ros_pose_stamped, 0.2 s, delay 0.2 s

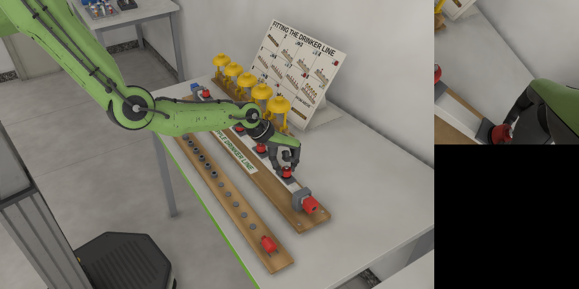R 515 -474 100, -9 -30 -95, 95 -30 0, 12, tips 14 28 124, 15 65 125, 7 44 63, -10 42 56. Base. Camera -48 -939 786, 45 63 -63, 78 -62 -7
pose: {position: {x: 0.5146, y: -0.4741, z: 0.1000}, orientation: {x: 0.796, y: 0.584, z: -0.128, w: 0.094}}
gripper: {position: 0.0116}
thumb: {thumb_x: 0.0136, thumb_y: 0.0281, thumb_z: 0.1243}
index: {index_x: 0.0151, index_y: 0.0651, index_z: 0.1251}
middle: {middle_x: 0.0068, middle_y: 0.0443, middle_z: 0.0632}
ring: {ring_x: -0.0103, ring_y: 0.0424, ring_z: 0.0564}
base: {forward: 0.0000, left: 0.0000, turn_left: 0.000}

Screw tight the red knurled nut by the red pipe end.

pose: {position: {x: 0.5150, y: -0.4758, z: 0.1005}, orientation: {x: 0.863, y: 0.496, z: -0.084, w: 0.046}}
gripper: {position: 0.0000}
thumb: {thumb_x: 0.0178, thumb_y: 0.0441, thumb_z: 0.1198}
index: {index_x: 0.0171, index_y: 0.0515, index_z: 0.1214}
middle: {middle_x: 0.0068, middle_y: 0.0444, middle_z: 0.0631}
ring: {ring_x: -0.0103, ring_y: 0.0425, ring_z: 0.0563}
